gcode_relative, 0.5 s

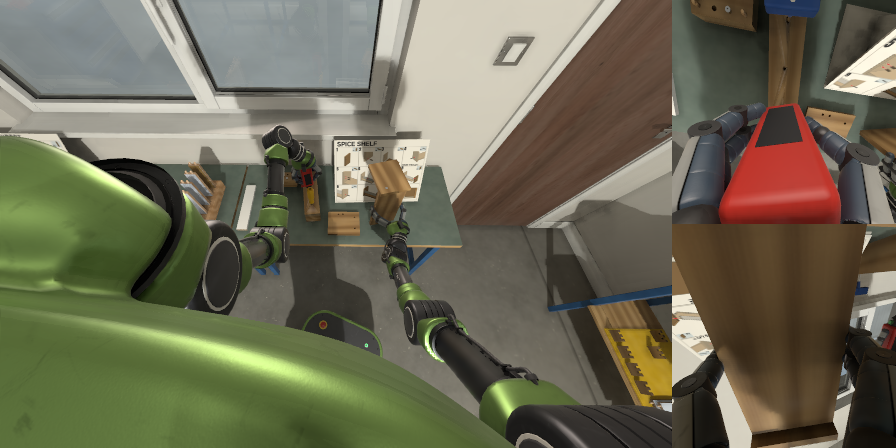R 664 36 130, 74 68 1, -68 74 1, 116, tips 0 -69 146, 12 64 148, -12 64 147. L 601 377 222, 8 3 -100, 47 -88 1, 35, tips 0 26 144, 12 -28 147, -12 -25 146. Base. Camera 94 27 955, 43 19 -88, 40 -92 0

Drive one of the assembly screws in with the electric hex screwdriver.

T1 G91 G1 X0.0 Y0.0 Z0.0 A0.0 B0.0 C0.0 S101.0
T2 G91 G1 X-5.7 Y-5.9 Z-8.9 A0.0 B0.0 C0.0 S20.5
